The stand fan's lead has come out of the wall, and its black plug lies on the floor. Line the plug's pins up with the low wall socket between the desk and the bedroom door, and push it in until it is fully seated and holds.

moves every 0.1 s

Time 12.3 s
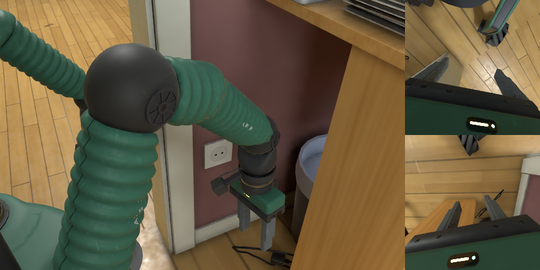C538 R526662373507599493444510582056e479544331 L437666416500600500409500543110e396541382

R518529530500518494500
R519532532500518493500
R519535533501519493500
R520537533501519493500
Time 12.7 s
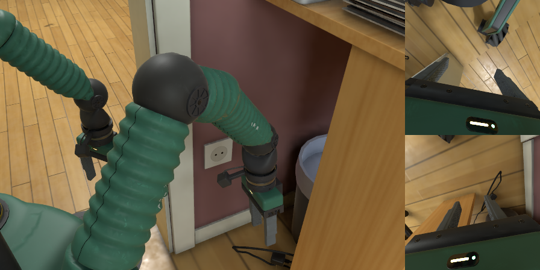C538 R535677386513599489470515594056e487555348 L437666416500600500409500543110e396541382

R520538534502518493500
R520540534503517492500
R520540532503517492500
R519541530504518492500
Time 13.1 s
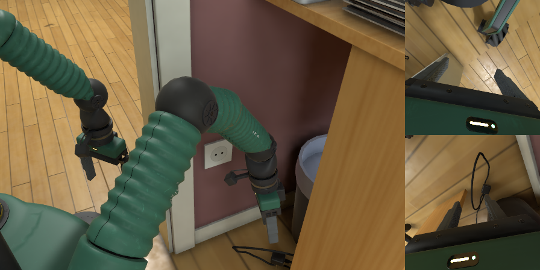C538 R543695400519597487497514599056e491572366 L437666416500600500409500543110e396541382

R518542528505518492500
R515543523505517492500
R513542516505516492500
R510537509506515492500
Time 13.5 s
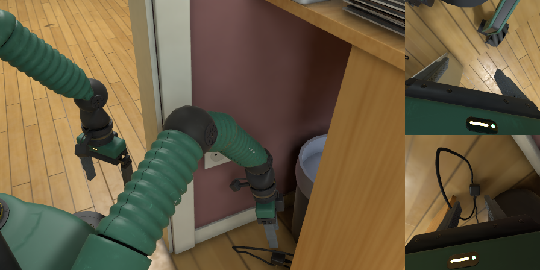C538 R549713409526596486523508597056e491592377 L437666416500600500409500543110e396541382

R507532503506513493500
R504524500505509495500
R503516499503506496500
R502507500502503498500
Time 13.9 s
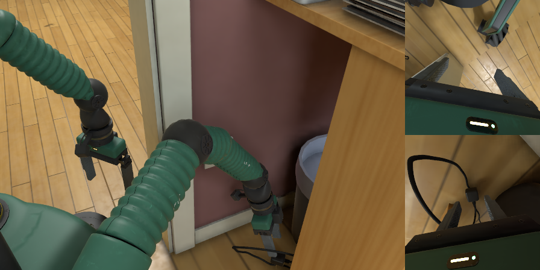C538 R550723409531594487536501593056e489602380 L437666416500600500409500543110e396541382

R501502500501501499500
hold
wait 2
R500498500
R500497500
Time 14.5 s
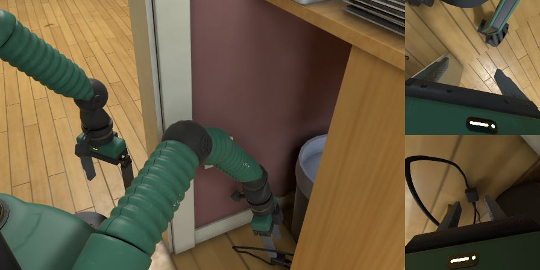C538 R551724409531594488536500593056e489603380 L437666416500600500409500543110e396541382

R500496500
hold
hold
hold
R501505499500501499500
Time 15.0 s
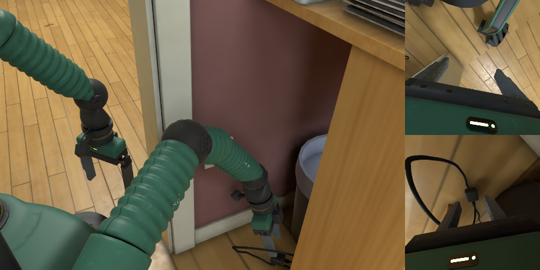C538 R551723409531594488536500593056e489602380 L437666416500600500409500543110e396541382

R503512498
R505518497499501498500
R507519496
R506518497
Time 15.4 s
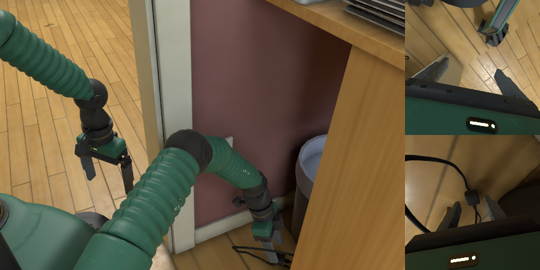C538 R553730408533593486538501593056e490610381 L437666416500600500409500543110e396541382

R506516498
R505514498
R505512498
R503506499
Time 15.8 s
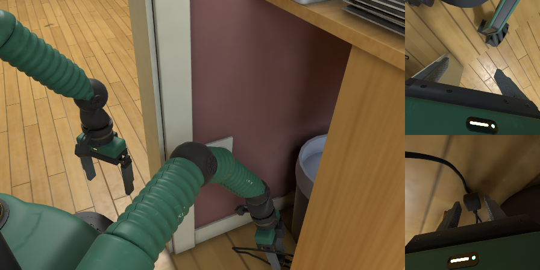C538 R555737407533593486538500593056e492616381 L437666416500600500409500543110e396541382

R501501500
hold
R500498500500500499460
R500498500500500499460
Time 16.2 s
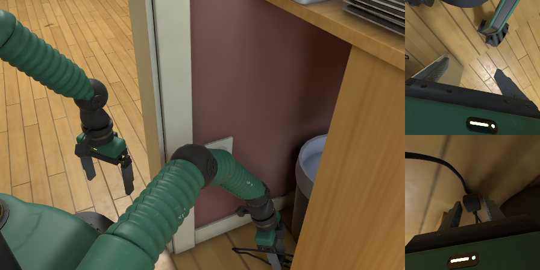C538 R555738407534593486537500593045e492617381 L437666416500600500409500543110e396541382

R500498500500500500460
R500499500501500500462
hold
R500499500500500500500
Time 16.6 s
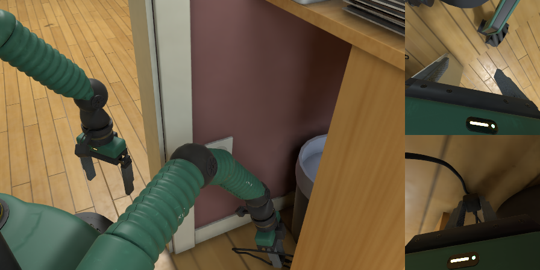C538 R555738407534593487537499593035e492617381 L437666416500600500409500543110e396541382

hold
hold
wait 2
R500492499
R500485499
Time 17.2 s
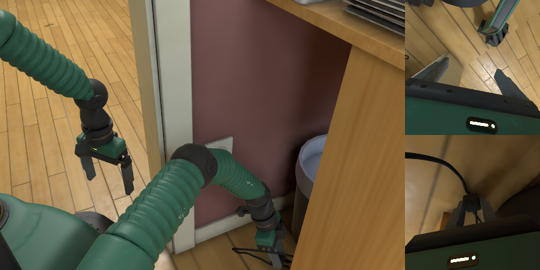C538 R555737406533593487538500593035e492616381 L437666416500600500409500543110e396541382

R500477500
R500474500
R500475500
R500481500
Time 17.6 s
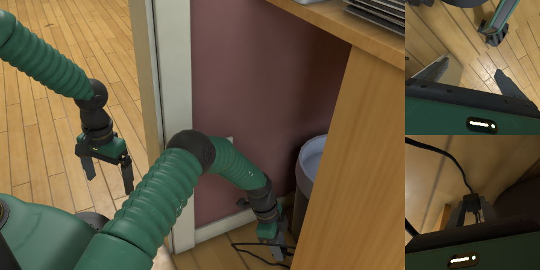C538 R555728406533593487537500593035e491607381 L437666416500600500409500543110e396541382

R500489500
hold
hold
hold
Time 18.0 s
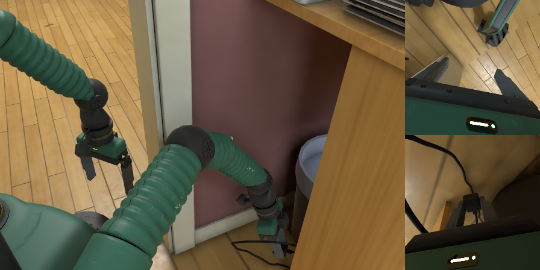C538 R555725406533593487538500593035e491606380 L437666416500600500409500543110e396541382

R499490500501500501500
R497481500503500502500
R492470500505501505500
R487464500507501508500
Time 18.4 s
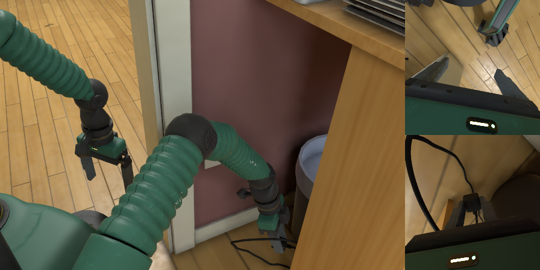C538 R553717407529595492538496592035e491597378 L437666416500600500409500543110e396541382

R481461499510502511500
R476463499513503513500
R473467500514503514500
R472471500514503514500
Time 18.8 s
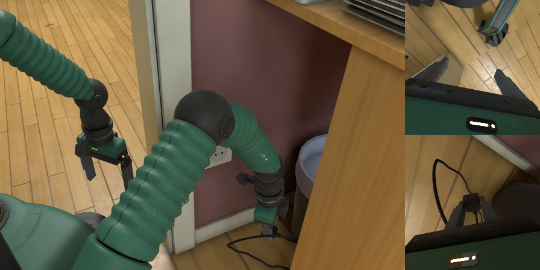C538 R543702406512599509543486589035e497578366 L437666416500600500409500543110e396541382

R471473500514504515500
R471474501514505515500
R471474501514506514500
R471474501514506514500
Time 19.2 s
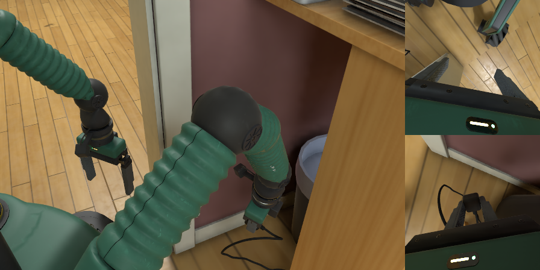C538 R531692407495596529553478582035e504567349 L437666416500600500409500543110e396541382

R473474502513506515500
R477475503512507515500
R481476504512507516500e520500463
R484476504512507516500e521504464
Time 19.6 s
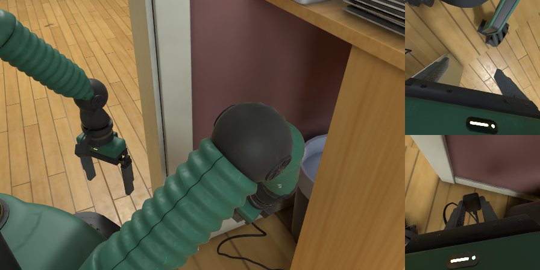C538 R522682408480586546566477572035e511563334 L437666416500600500409500543110e396541382

R487476505512507516500
R489476506512507516500
R492477506512507516500
R493476506512507516500
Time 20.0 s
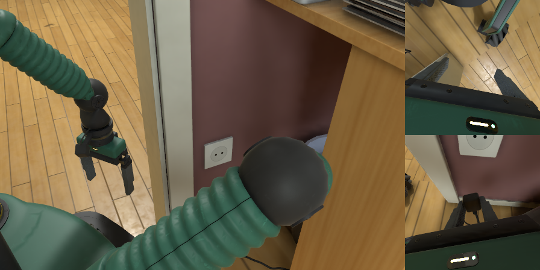C538 R518673410468572562577482561035e518566321 L437666416500600500409500543110e396541382

R494476507512507515500
R496476508512507515500
R498475508511507515500
R500475508511507515500
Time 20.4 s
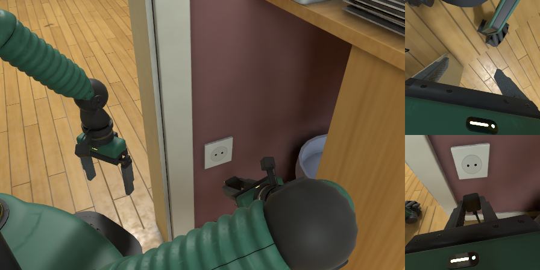C538 R516663414462553576586491550035e523571311 L437666416500600500409500543110e396541382

R501478508511506514500
R503481507510505512500
R503484506507504509500
R502488504505503506500
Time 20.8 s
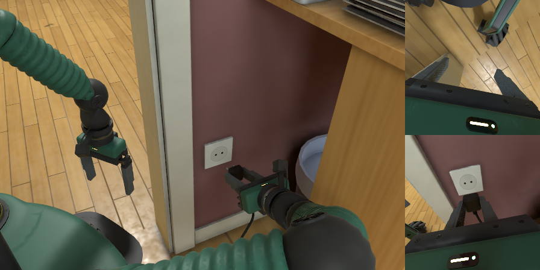C538 R518656416460537584590499543035e527578304 L437666416500600500409500542110e396541382

R501493502
R500497501501500501500
hold
hold
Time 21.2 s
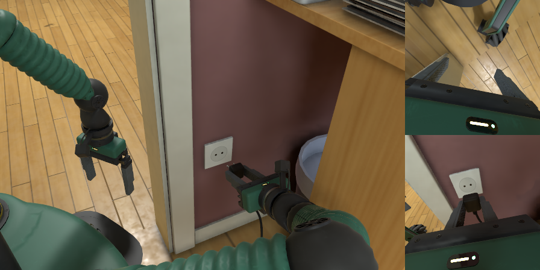C538 R518655417460534585590500543035e528579304 L437666416500600500409499543110e396541382

hold
hold
R499499499
R498499500
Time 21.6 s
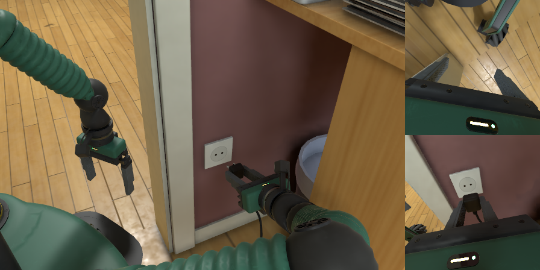C538 R518656417460534585590500543035e528579304 L437666416500600500409499543110e396541382

hold
hold
hold
hold
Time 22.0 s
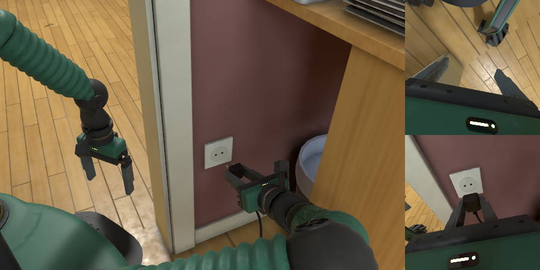C538 R518656417460535585590500543035e528579304 L437666416500600500409499543110e396541382

hold
R494498505
R490498511
R488498515
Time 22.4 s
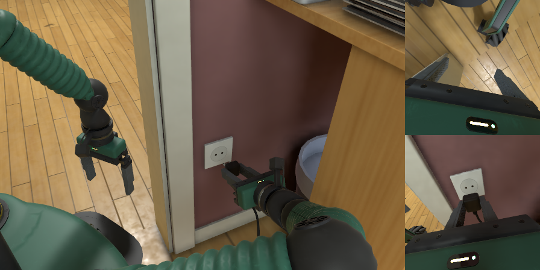C538 R515656420460534585590500543035e528580305 L437666416500600500409499542110e396541382

R488498516
R490498514
R493498512
R497498507
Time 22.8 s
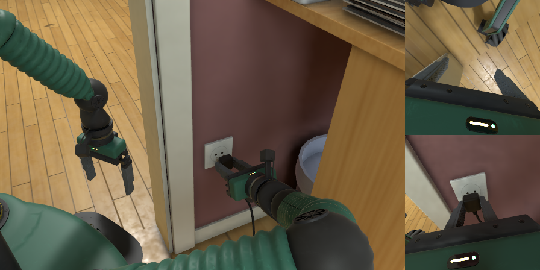C538 R511656426460534585590500543035e529582308 L437666416500600500409499543110e396541382

hold
hold
hold
R498498502
R497498504
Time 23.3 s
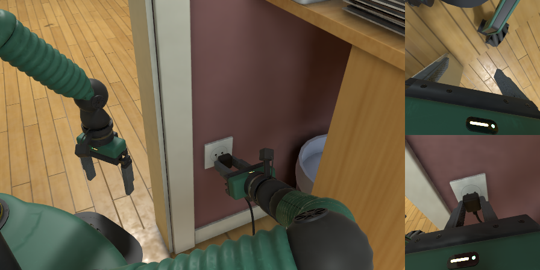C538 R511656427460534585590500543035e529582309 L437666416500600500409499543110e396541382

R497498505
R497498505
R496498506
R495499507
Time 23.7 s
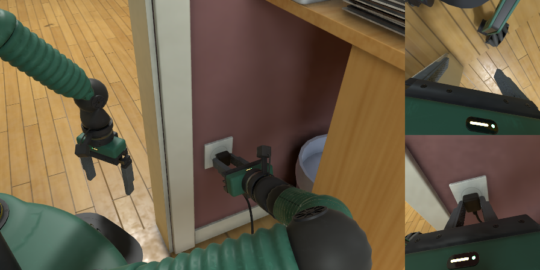C538 R510655429460534585590500543035e530582310 L437666416500600500409499543110e396541382

R495499508500500500500 L500499500
R494499510
R494499510
R494499511
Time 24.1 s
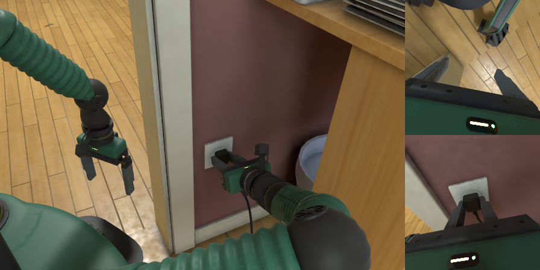C538 R509655431460534585591500542035e530583312 L437666416500600500410499543110e396541382

R492499513
R492499514
hold
hold
R495499508
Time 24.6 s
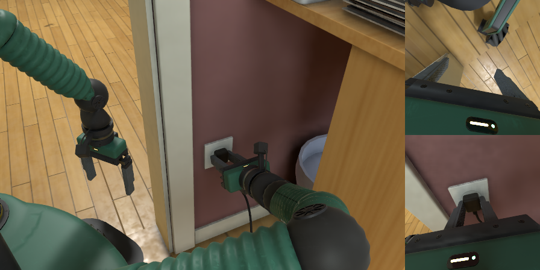C538 R509655431460534585591500543035e530583313 L437666416500600500410499543110e396541382

R497499504
R498499501
R499499499
R499499498
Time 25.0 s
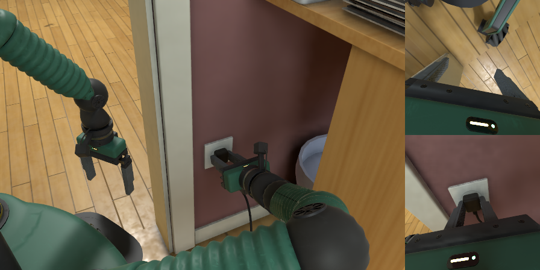C538 R509655431460534585591500543035e530583312 L437666417500600500409500542110e396541382

hold
hold
R499499499500500500521
hold
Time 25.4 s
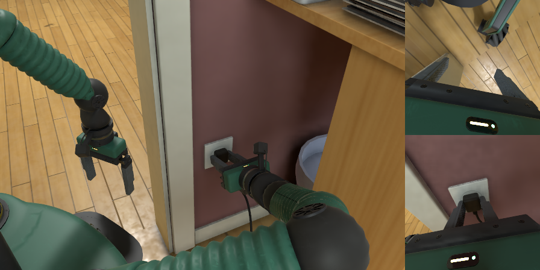C538 R509655431460534585591500543043e530584312 L437666417500600500409500542110e396541382

hold
R500499499
hold
hold
R501497497
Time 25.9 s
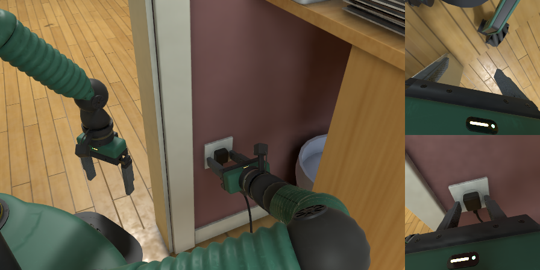C538 R509656431460534585591500542056e530584312 L437666416500600500409500543110e396541382

R504495492
R507492485
R509490479
R509488472
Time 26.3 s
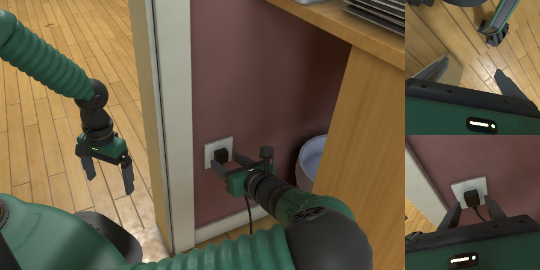C538 R512653425460534585591500542056e528580308 L437666416500600500409500543110e396541382

R507486466
R504486464
R501487466
R498490472
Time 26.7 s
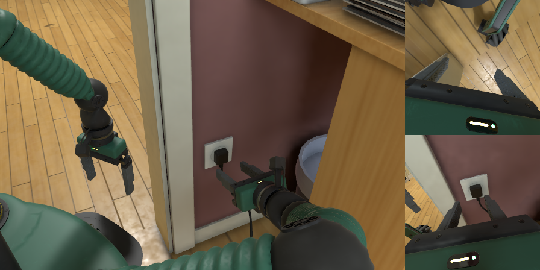C538 R514648410461534585591500542056e522572298 L437666416500600500409499542110e396541382

R497492480
R497495488
hold
hold
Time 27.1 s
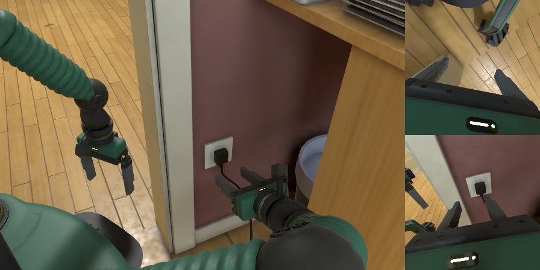C538 R513646404460534585591500542056e519569294 L437666416500600500409500542110e396541382

R499498500
hold
hold
hold
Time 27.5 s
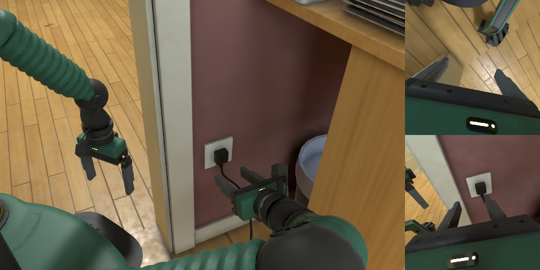C538 R513646404460534585591500542056e519569294 L437666416500600500409499543110e396541382

hold
hold
hold
hold
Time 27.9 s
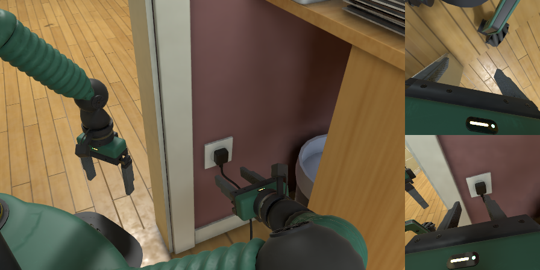C538 R513646404460534585591500542056e519569294 L437666416500600500409499543110e396541382

done
